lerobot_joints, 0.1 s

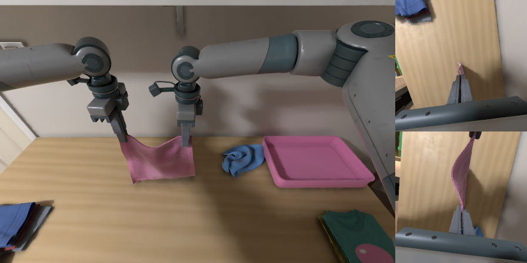R joints 105 13 -100 100 104 -77 -8, 549 43 1003, -2 7 -100, 100 3 -2, 3. L joints 102 48 -93 115 98 -92 154, 548 244 1024, 2 2 -100, 100 -6 1, 3. Torso joints 690. Base. Head 0 42. Camera 140 2 1422, 74 0 -67, 0 -100 0
{"right_j1.pos": 104.6, "right_j2.pos": 13.2, "right_j3.pos": -99.9, "right_j4.pos": 99.5, "right_j5.pos": 104.2, "right_j6.pos": -77.4, "right_j7.pos": -7.7, "right_grip.pos": 2, "left_j1.pos": 102.2, "left_j2.pos": 47.6, "left_j3.pos": -93.5, "left_j4.pos": 114.6, "left_j5.pos": 98.2, "left_j6.pos": -92.5, "left_j7.pos": 153.6, "left_grip.pos": 2, "t1.pos": 690.0, "forward.pos": 0.0, "left.pos": 0.0, "turn_left.pos": 0.0, "pan.pos": 0.1, "tilt.pos": 42.0}

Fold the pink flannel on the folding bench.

{"right_j1.pos": 105.1, "right_j2.pos": 13.2, "right_j3.pos": -99.4, "right_j4.pos": 99.3, "right_j5.pos": 104.8, "right_j6.pos": -78.0, "right_j7.pos": -7.8, "right_grip.pos": 0, "left_j1.pos": 102.7, "left_j2.pos": 47.5, "left_j3.pos": -92.9, "left_j4.pos": 114.3, "left_j5.pos": 98.9, "left_j6.pos": -93.2, "left_j7.pos": 153.5, "left_grip.pos": 1, "t1.pos": 683.2, "forward.pos": 0.2, "left.pos": 0.0, "turn_left.pos": 0.0, "pan.pos": 0.1, "tilt.pos": 42.0}
